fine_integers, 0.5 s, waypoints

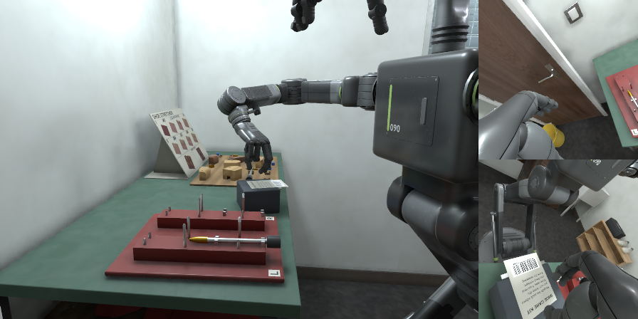R 361 -274 130, 5 3 -100, -60 80 0, 38, tips 15 21 124, 24 73 125, 7 73 125, -10 40 66, -21 39 60. L 358 224 445, 0 0 -100, -100 -10 0, 96, tips 15 12 123, 21 -106 124, 4 -106 125, -13 -107 122, -28 -104 102. Base. Camera 553 631 361, -15 -96 -22, -99 15 0
36120,-27398,13030,-9699,29316,275,3763,1502,2056,12400,2381,7343,12493,653,7294,12515,-977,4012,6625,-2104,3909,5962,35754,22361,44477,23269,-21070,12,9600,1507,1198,12309,2110,-10567,12423,397,-10621,12529,-1254,-10690,12154,-2813,-10438,10221,0,0,0

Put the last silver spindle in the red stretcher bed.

34250,-47672,11444,-17478,25965,134,3753,1517,1985,12402,2449,7397,12474,651,7288,12518,-981,4019,6626,-2079,3900,5964,35753,22334,44428,23263,-21057,16,9600,1503,1197,12309,2111,-10563,12425,396,-10616,12531,-1256,-10692,12153,-2814,-10435,10223,-1,1,4
